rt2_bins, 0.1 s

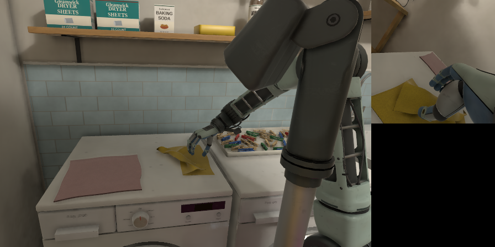R 687 193 912, -8 30 -95, -25 92 31, 41, tips 13 13 105, 17 66 105, 3 67 105, -11 66 102, -23 69 92. Camera -96 398 1294, 93 -18 -31, -18 -98 3

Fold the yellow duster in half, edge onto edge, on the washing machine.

0 125 129 130 128 128 106 120 128 128 128 128 128 128 128 128 128 128 128 128 128 128 128
